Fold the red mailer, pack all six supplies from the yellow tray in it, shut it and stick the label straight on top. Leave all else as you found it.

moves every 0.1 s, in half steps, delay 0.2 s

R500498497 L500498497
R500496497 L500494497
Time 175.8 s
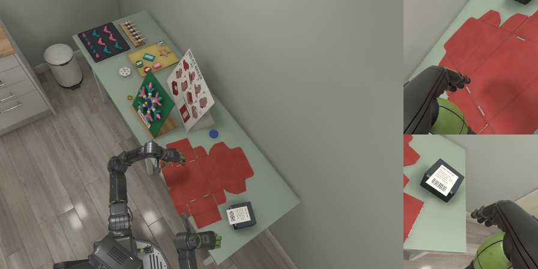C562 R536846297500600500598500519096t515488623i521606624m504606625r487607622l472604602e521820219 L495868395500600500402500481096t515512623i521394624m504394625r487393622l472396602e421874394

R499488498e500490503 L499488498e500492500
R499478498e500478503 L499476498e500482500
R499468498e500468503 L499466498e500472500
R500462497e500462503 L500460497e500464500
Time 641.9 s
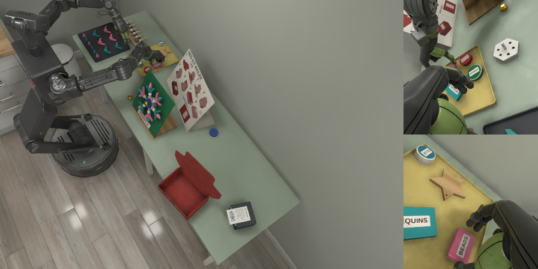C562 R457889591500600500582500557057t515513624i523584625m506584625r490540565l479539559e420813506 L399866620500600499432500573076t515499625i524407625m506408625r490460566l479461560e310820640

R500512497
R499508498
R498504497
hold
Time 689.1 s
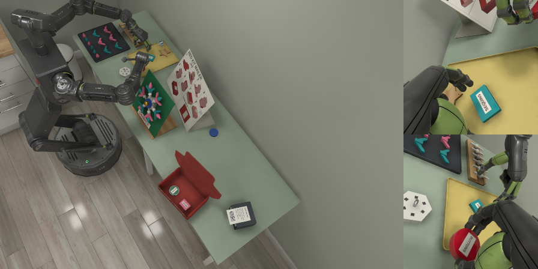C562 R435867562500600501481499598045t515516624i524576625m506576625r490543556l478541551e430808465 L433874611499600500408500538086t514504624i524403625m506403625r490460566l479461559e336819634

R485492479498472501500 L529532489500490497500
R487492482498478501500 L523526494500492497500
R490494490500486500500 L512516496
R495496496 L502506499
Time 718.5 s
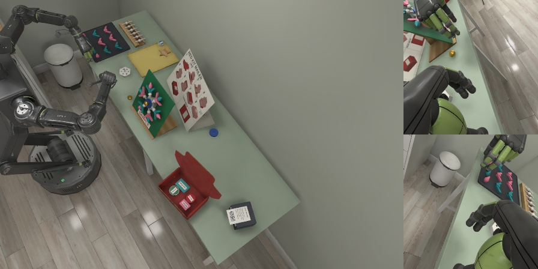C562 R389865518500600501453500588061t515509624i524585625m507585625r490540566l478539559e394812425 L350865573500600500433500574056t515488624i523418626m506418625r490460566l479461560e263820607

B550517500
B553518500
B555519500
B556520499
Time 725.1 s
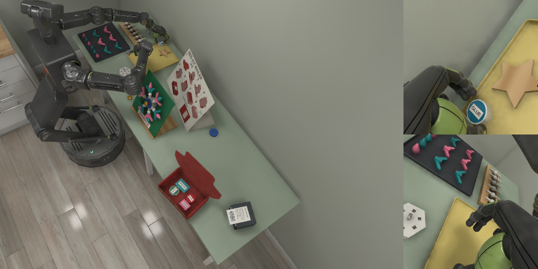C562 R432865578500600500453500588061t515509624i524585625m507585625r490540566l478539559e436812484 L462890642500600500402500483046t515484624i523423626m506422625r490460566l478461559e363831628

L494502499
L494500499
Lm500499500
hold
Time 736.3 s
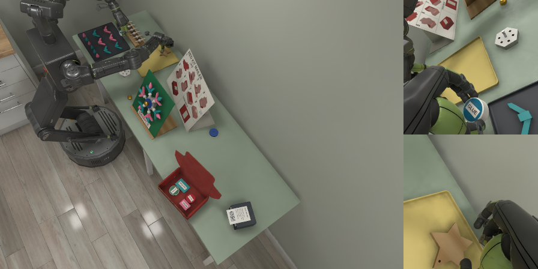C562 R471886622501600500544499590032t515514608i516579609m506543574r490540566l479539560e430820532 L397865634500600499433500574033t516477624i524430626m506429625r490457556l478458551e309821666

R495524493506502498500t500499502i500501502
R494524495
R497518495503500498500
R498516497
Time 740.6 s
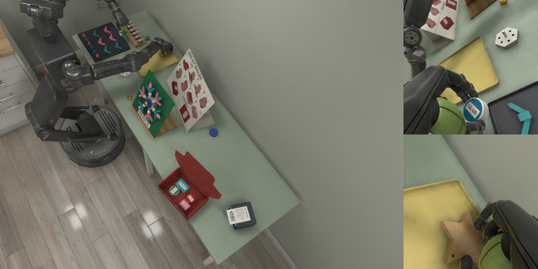C562 R471897622500600500545500589027t516518607i517576607m506545565r490542558l478541553e430827534 L397865634500600499433500574033t515477624i524430625m506429625r490457556l478458551e309821666

R498482494
R498478494
R498480497
R499482498
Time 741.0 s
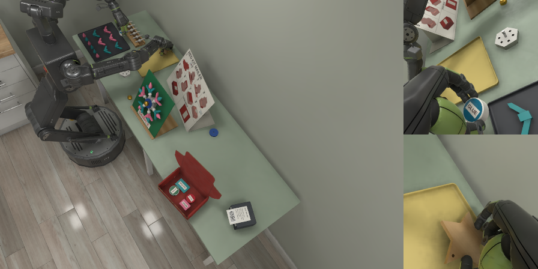C562 R471893622500600500545499590027t516518607i517576607m506545565r490542558l478541553e430824533 L397865634500600499433500574033t515477624i524430625m506429625r490457556l478458551e309821666

hold
hold
Lt501488498
hold
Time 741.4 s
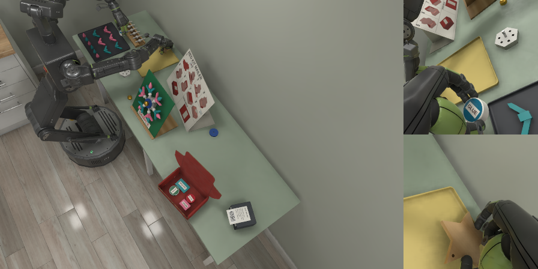C562 R471890622500600500545500590027t516518607i517576607m506545565r490542558l478541553e430822533 L397865634500600499433500574033t515477624i524430625m506429625r490457556l478458551e309821666

R497496495
R494490492500498500500
R491482484500496500500
R487474478500492500500
R480470472500490500500
R476464470500488500500
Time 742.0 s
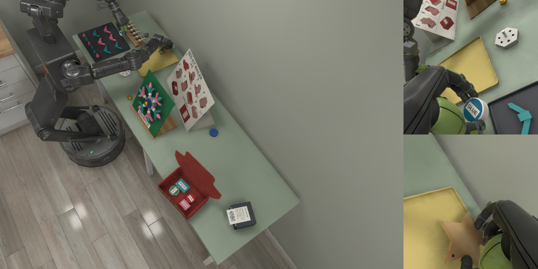C562 R470889621500600500543500590027t516518607i517576607m506545565r490542558l478541553e431820531 L397865634500600499433500574033t515477625i524430625m506429625r490457556l478458551e309821666

R473462465500488500500
R471458462500486500500e510468456
R468460462500484500500e508472455
R466466463498480501500e507484458
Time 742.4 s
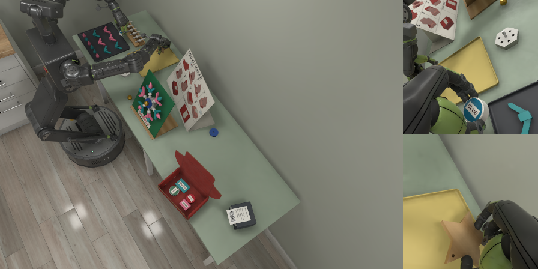C562 R465882615501600500536499593027t516518607i517576607m506545565r490542558l478541553e434814521 L397865634500600499433500574033t515477625i524430625m506429625r490457556l478458551e309821666

R466474463500478503500e507494458
R467480464501474502500
R465486464500472500500
R462488463500470500500
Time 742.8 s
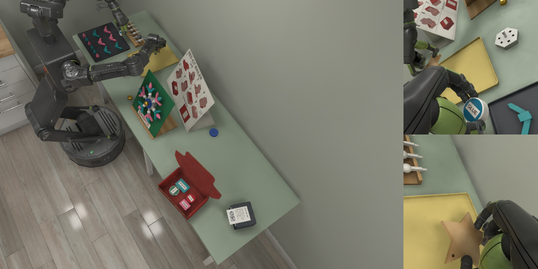C562 R458875607501600501522499598027t516518607i517576607m506545565r490542558l478541553e436809511 L397864634500600499433500574033t515477625i524430625m506429625r490457556l478458551e309821666

R459490463498470501500
R462492463498472501500
R463490465498470501500
R463490465501470502500e500506473
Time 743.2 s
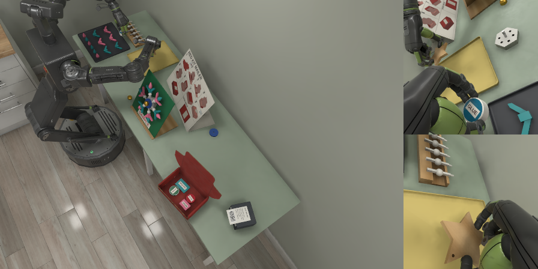C562 R450872600501600501500499600027t516518607i517576607m506545565r490542558l478541553e437811502 L397865634500600499433500574033t515477625i524430625m506429625r490457556l478458551e309821666

R465490464501470502500
R465486464500470500500
R465484464498472501500
R466488466498474501500
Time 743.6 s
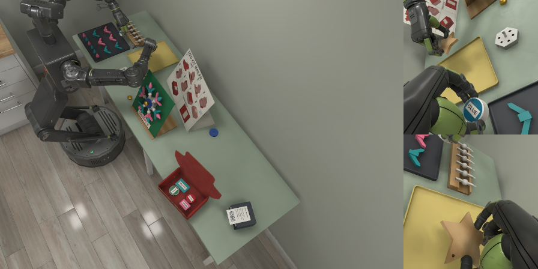C562 R443871592500600501478499598027t516518607i517576607m506545565r490542558l478541553e437812495 L397865634500600499433500574033t515477625i524430625m506429625r490457556l478458551e309821666

R469490470500476500500
R477492477500480500500
R484496484498486501500
R491498491
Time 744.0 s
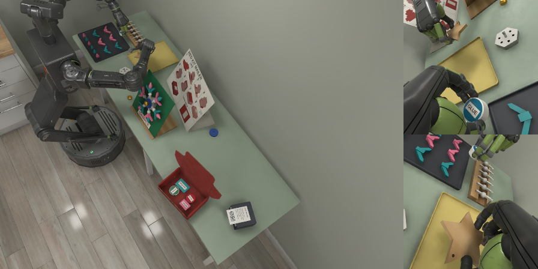C562 R436868585501600501459499591027t516518607i517576607m506545565r490542558l478541553e437814490 L397865634500600499433500574033t515477625i524430626m506429625r490457556l478458551e309821666

hold
hold
hold
hold
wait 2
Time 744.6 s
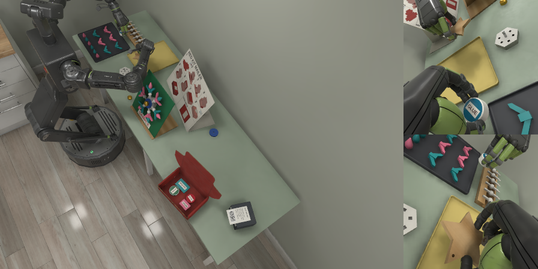C562 R434868583500600500454500589027t516518607i517576607m506545565r490542558l478541553e437814489 L397865634500600499433500574033t515477625i524430625m506429625r490457556l478458551e309821666

hold
B498499500
R497498500 B490497500
B479493500
B469489499
B460486499
B451483499
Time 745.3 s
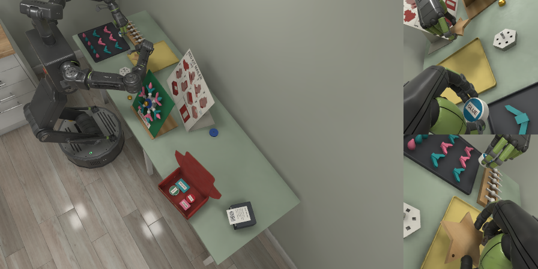C562 R432869581500600500454500589027t516518607i517576607m506545565r490542558l478541553e434814485 L395865631500600499433500574033t515477625i524430626m506429625r490457556l478458551e306821663

B445480499
B441479499
B438479499
B438478499
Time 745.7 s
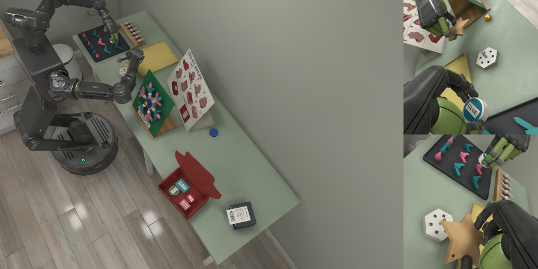C562 R419868562500600500454500589027t516518607i517576607m506545565r490542558l478541553e422814467 L382864612500600499433500574033t515477625i524430626m506429625r490457556l478458551e294821645

B439478499
B442480499
B447482499
B454484499
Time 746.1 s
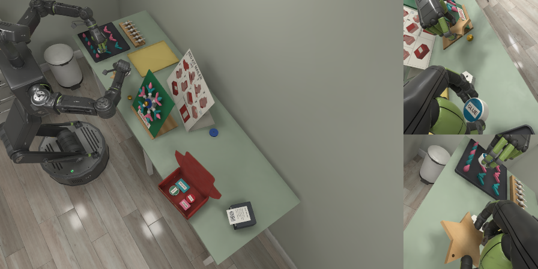C562 R402868538500600500454500589027t516518607i517576607m506545565r490542558l478541553e405814444 L366864589500600500433500575033t515477625i524430626m506429625r490457556l478458551e278821622

B462487500
B472490500
B483494500
B493497499
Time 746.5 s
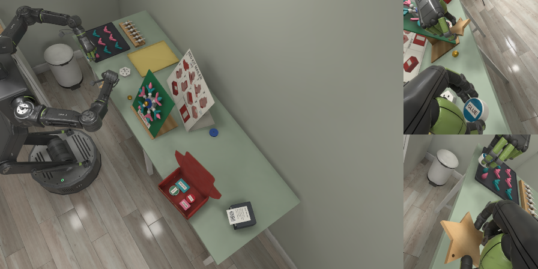C562 R390868520500600500455500589027t516518607i517576607m506545565r490542558l478541553e392814427 L353864571500600500434500575033t516477625i524430625m506429625r490457556l478458551e266821604

B499497500
B501493500
B500487500
B499482500
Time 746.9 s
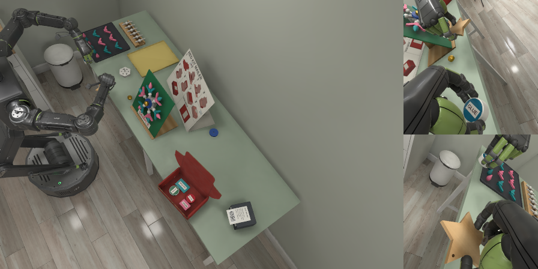C562 R387868516500600500455500589027t516518607i517576607m506545565r490542558l478541553e390814422 L351865567500600500434500575033t516477625i524430625m506429625r490457556l478458551e264821600

B499476500
Lt501487497i500504499m500505499 B499471500
B499466500
B499462500
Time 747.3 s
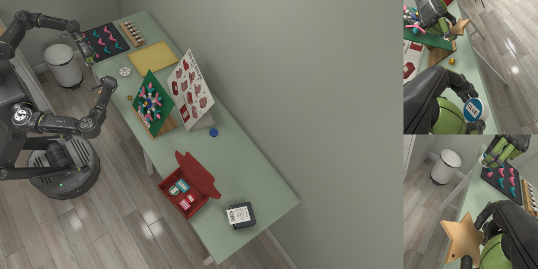C562 R391868510500600500455500589027t516518607i517576607m506545565r490542558l478541553e394814415 L355864561500600499434501575033t516477625i524430625m506429625r490457556l478458551e268821594

B499458500
B499454500
B499450499
B499446499
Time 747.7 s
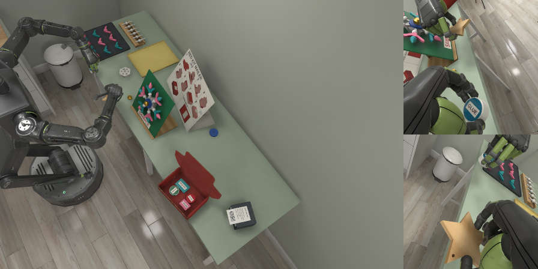C562 R400868497500600500455500589027t516518607i517576607m506545565r490542558l478541553e403814402 L364865547500600499434501575033t516476624i524429625m507428625r490457556l478458551e276821581

B498443500
B498439500
B498437500
B498435500
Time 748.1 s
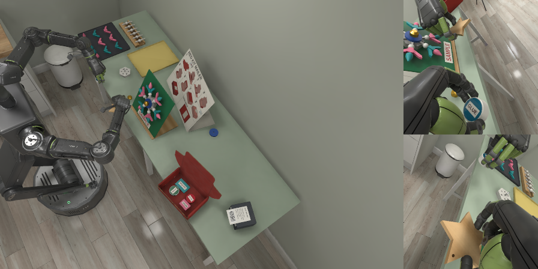C562 R413868477500600500455500589027t516518607i517576607m506545565r490542558l478541553e415814383 L377865528500600499434500575033t516476624i524429625m507428625r490457556l478458551e289821561

B498433500
B499432499
B499431499
B498431500
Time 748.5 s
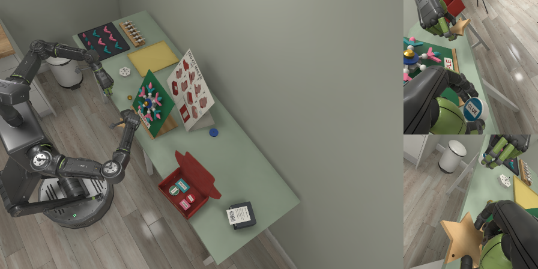C562 R428868453500600500455500589027t516518607i517576607m506545565r490542558l478541553e431814359 L392865504500600499434500575033t516476624i524429625m507428625r490457556l478458551e305821538

B498431500
B498431500
Lt501489497i499505499m499507498 B498431500
B498432500
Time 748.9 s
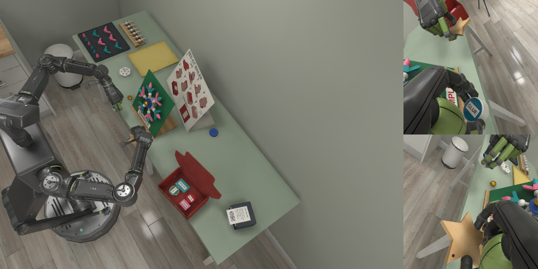C562 R445868428500600500455500589027t516518607i517576607m506545565r490542558l478541553e447814334 L409865479500600499434500575033t516476624i524429625m507428625r490457556l478458551e321821513

B498434500
B499437499
B499439499
B498441500
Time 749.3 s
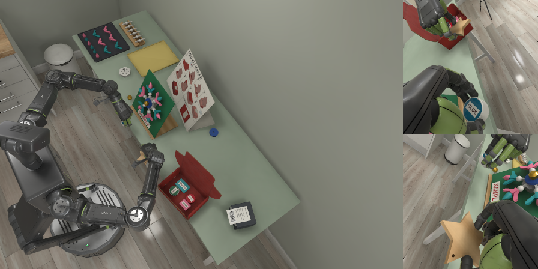C562 R461868403500600500455500589027t516518607i517576607m506545565r490542558l478541553e463814309 L425864454500600500434500575033t516476624i524429625m506428625r490457556l478458551e338821488

B498444500
B499448500
B499451500
B499455500
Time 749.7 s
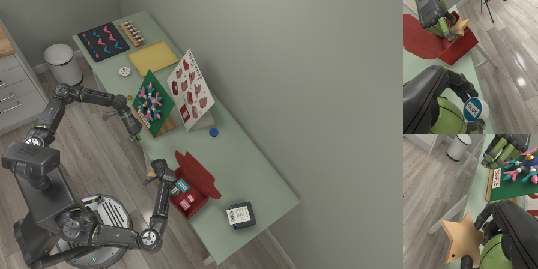C562 R476868382500600500455500589027t516518607i517576607m506545565r490542558l478541553e477814287 L439865432500600500434500575033t516476624i524429625m506428625r490457556l478458551e352821466

B499460500
B499465500
B499469500
B499474500
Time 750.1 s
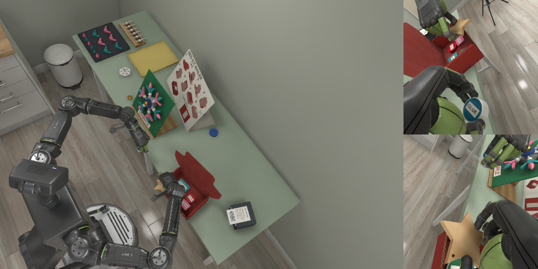C562 R487868365500600500455500589027t516518607i517576607m506545565r490542558l478541553e488814271 L450864416500600500434500575033t516476624i524429625m506428625r490457556l478458551e363821450

B499479500
B500484500
Lt499489498 B500490500
B500495500
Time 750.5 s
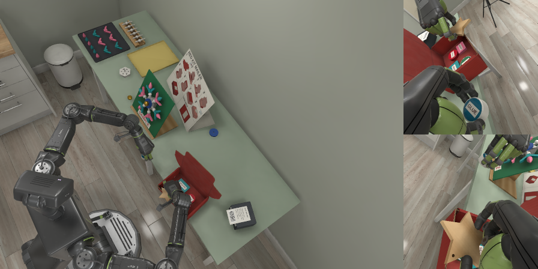C562 R493868355500600500455500589027t516518607i517576607m506545565r490542558l478541553e495814261 L457864406500600500434500575033t516476624i524429625m506428625r490457556l478458551e369821440

B501494500
B504483500
B508469500
B511457500
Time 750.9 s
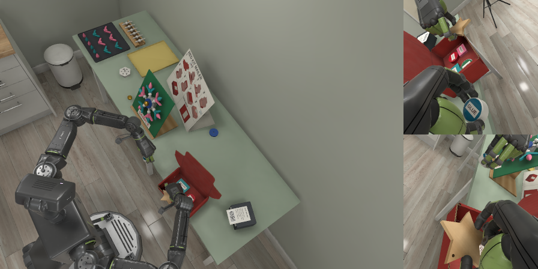C562 R495868353500600500455500589027t516518607i517576607m506545565r490542558l478541553e497814258 L458865403500600499434500575033t515477624i524429625m506428625r490457556l478458551e371821437

B513450500
B513450501
B511457501
B508468501
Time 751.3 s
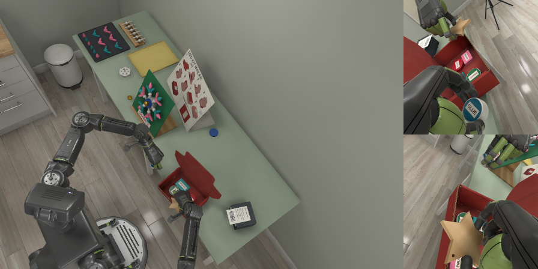C562 R508868341500600500455500589027t516518607i517576607m506545565r490542558l478541553e510814246 L472865392500600499434500575033t515477624i524429625m506428625r490457556l478458551e385821426

B504484500
hold
Lt501488498i499505499m501507498
hold
